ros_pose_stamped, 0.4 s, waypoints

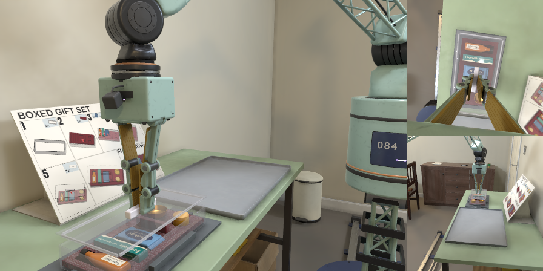R 889 -446 99, 0 0 -100, 1 -100 0, 13. Base. Camera 1323 -53 328, -85 -49 -17, -50 87 -1
pose: {position: {x: 0.8891, y: -0.4460, z: 0.0995}, orientation: {x: -1.000, y: -0.005, z: 0.000, w: 0.001}}
gripper: {position: 0.0129}
base: {forward: 0.0000, left: 0.0000, turn_left: 0.000}

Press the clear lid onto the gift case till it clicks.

pose: {position: {x: 0.8882, y: -0.4493, z: 0.0929}, orientation: {x: -1.000, y: -0.003, z: 0.001, w: -0.003}}
gripper: {position: 0.0000}
base: {forward: 0.0009, left: 0.0002, turn_left: 0.000}
